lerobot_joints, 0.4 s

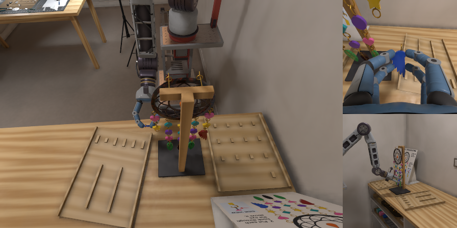R joints 26 44 130 -23 -55 86, 803 -193 976, 86 -7 -50, -3 -100 9, 20, tips 19 -17 146, 18 19 146, -18 19 146, -18 -21 146. Torso joints 513. Base. Camera 1146 -105 1551, -56 1 -83, 6 100 -2
{"j1.pos": 25.9, "j2.pos": 43.9, "j3.pos": 130.0, "j4.pos": -22.7, "j5.pos": -54.6, "j6.pos": 86.4, "grip.pos": 16, "thumb_x.pos": 18.7, "thumb_y.pos": -17.1, "thumb_z.pos": 146.2, "index_x.pos": 18.4, "index_y.pos": 19.2, "index_z.pos": 145.7, "middle_x.pos": -18.4, "middle_y.pos": 19.3, "middle_z.pos": 146.1, "ring_x.pos": -18.4, "ring_y.pos": -20.8, "ring_z.pos": 146.2, "t1.pos": 512.9, "forward.pos": 0.0, "left.pos": 0.0, "turn_left.pos": 0.0}

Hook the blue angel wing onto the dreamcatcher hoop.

{"j1.pos": 28.9, "j2.pos": 45.0, "j3.pos": 129.1, "j4.pos": -35.6, "j5.pos": -64.2, "j6.pos": 82.0, "grip.pos": 5, "thumb_x.pos": 18.6, "thumb_y.pos": -14.1, "thumb_z.pos": 145.2, "index_x.pos": 18.4, "index_y.pos": 13.7, "index_z.pos": 144.1, "middle_x.pos": -18.4, "middle_y.pos": 12.5, "middle_z.pos": 143.8, "ring_x.pos": -18.4, "ring_y.pos": -12.0, "ring_z.pos": 143.3, "t1.pos": 512.9, "forward.pos": -0.2, "left.pos": 0.0, "turn_left.pos": 0.0}
